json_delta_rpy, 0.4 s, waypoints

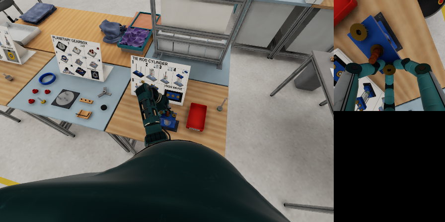R 504 142 955, 0 0 -100, -41 91 0, 19, tips 0 -19 151, 16 9 151, -15 9 151. Base. Camera 95 14 1720, 48 11 -87, 21 -98 0

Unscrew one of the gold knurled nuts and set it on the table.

{"arm": {"position": {"x": 0.1, "y": 0.0, "z": 3.1}, "rotation": {"roll": 0.0, "pitch": 0.1, "yaw": 0.0}, "grip": 0.11, "thumb": {"thumb_x": 0.0, "thumb_y": 28.3, "thumb_z": -18.3}, "index": {"index_x": -35.2, "index_y": -20.1, "index_z": -29.1}, "middle": {"middle_x": 34.2, "middle_y": -20.1, "middle_z": -28.0}}}
